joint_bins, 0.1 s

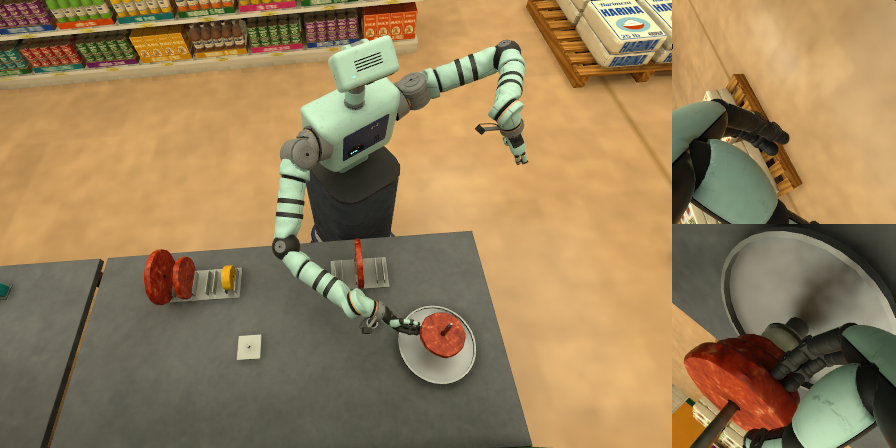R joints 45 48 -36 73 -84 32 -59, 679 -223 947, 70 66 26, 21 16 -97, 42, tips 13 14 104, 20 68 105, 5 69 105. L joints 106 87 -78 117 125 -123 74, 437 344 1137, -28 53 -80, -93 6 36, 75, tips 13 4 104, 20 -83 106, 5 -83 105. Torso joints 252. Base. Camera 822 -526 2051, -46 23 -86, 55 83 -6

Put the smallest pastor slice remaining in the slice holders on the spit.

127 129 128 129 128 127 128 124 128 128 128 127 127 128 128 126 128 128 128 128 128 128 128 128 236 128 128 128 128 128 128 128 128 128 128 128 128 128
